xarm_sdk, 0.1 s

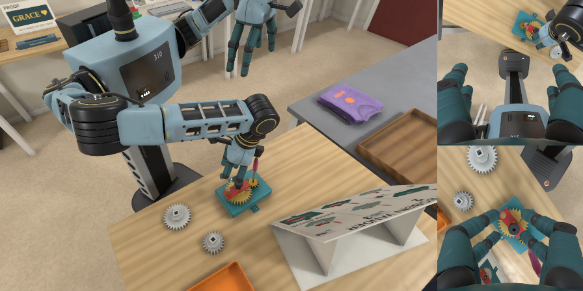R 474 -86 991, -24 -14 -96, -48 87 0, 28, tips 19 -22 130, 19 22 130, -19 22 130, -19 -22 130. L 441 57 1262, 0 0 -100, 0 -100 0, 112, tips 19 66 131, 19 -66 131, -19 -66 131, -19 66 131. Base. Camera 677 -405 1531, -39 53 -75, 82 57 -3
right.set_servo_cartesian([474.1, -85.8, 991.1, -179.9, -16.3, -151.0])
right.set_gripper_position(217)
right.move_thumb(18.6, -22.2, 130.0)
right.move_index(18.6, 22.5, 130.1)
right.move_middle(-18.6, 22.5, 130.1)
right.move_ring(-18.6, -22.5, 130.1)
left.set_servo_cartesian([440.6, 57.1, 1261.5, -179.9, 0.1, 0.0])
left.set_gripper_position(850)
left.move_thumb(18.6, 66.1, 131.0)
left.move_index(18.6, -66.1, 131.0)
left.move_middle(-18.6, -66.1, 131.0)
left.move_ring(-18.6, 66.2, 131.0)
base.move(0.0, 0.0, 0.0)

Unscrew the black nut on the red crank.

right.set_servo_cartesian([478.4, -75.8, 964.6, -179.6, -17.0, -148.6])
right.set_gripper_position(250)
right.move_thumb(18.6, -24.8, 131.2)
right.move_index(18.6, 24.8, 131.2)
right.move_middle(-18.6, 24.8, 131.2)
right.move_ring(-18.6, -24.8, 131.2)
left.set_servo_cartesian([440.4, 56.8, 1261.6, -179.9, 0.1, 0.0])
base.move(-0.2, 0.1, 0.0)
